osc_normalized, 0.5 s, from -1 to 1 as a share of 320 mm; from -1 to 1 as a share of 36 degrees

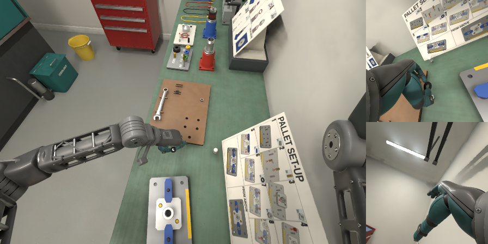R 604 -151 1692, 90 23 -37, 38 -1 92, 96, tips 15 -12 123, 21 106 124, 4 106 125, -13 107 122. L 438 69 997, 0 -1 -100, -41 91 -1, 9, tips 18 -29 107, 18 -63 108, 6 -45 65, -10 -42 57. Base. Head 6 60. Camera 226 7 1598, 49 5 -87, 11 -99 0

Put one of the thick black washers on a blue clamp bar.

[0.000, 0.000, 0.000, 0.000, 0.000, 0.000, -1.00, 0.000, 0.000, 0.000, 0.000, 0.000, 0.000, 0.000, 0.000, 0.000, 0.000, 0.000, 0.000, 0.000, 0.000, 0.000, 0.000, 0.000, 0.000, 1.00, 0.000, 0.000, 0.000, 0.000, 0.000, 0.000, 0.000, 0.000, 0.000, 0.000, 0.000, 0.000, -0.382, 0.009, 0.002, 0.000, 0.000]
